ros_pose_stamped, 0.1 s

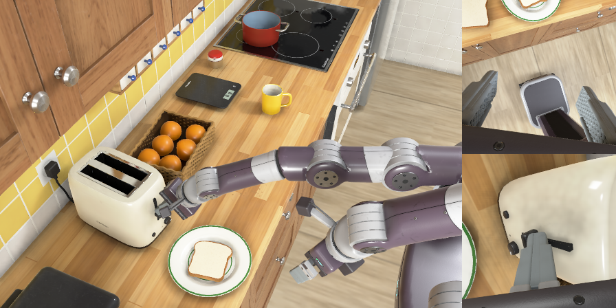R 761 -2 134, 67 1 -74, 74 -9 67, 0. L 313 144 366, 32 -26 -91, -46 -88 8, 94. Camera 252 677 1134, 29 -66 -69, -92 -40 -1
right_pose: {position: {x: 0.7610, y: -0.0025, z: 0.1339}, orientation: {x: 0.688, y: 0.630, z: 0.269, w: 0.240}}
right_gripper: {position: 0.0000}
left_pose: {position: {x: 0.3129, y: 0.1440, z: 0.3660}, orientation: {x: 0.952, y: -0.224, z: 0.191, w: 0.089}}
left_gripper: {position: 0.0940}

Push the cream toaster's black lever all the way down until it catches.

right_pose: {position: {x: 0.7604, y: -0.0027, z: 0.1129}, orientation: {x: 0.683, y: 0.631, z: 0.274, w: 0.244}}
right_gripper: {position: 0.0004}
left_pose: {position: {x: 0.3133, y: 0.1440, z: 0.3659}, orientation: {x: 0.951, y: -0.224, z: 0.191, w: 0.089}}
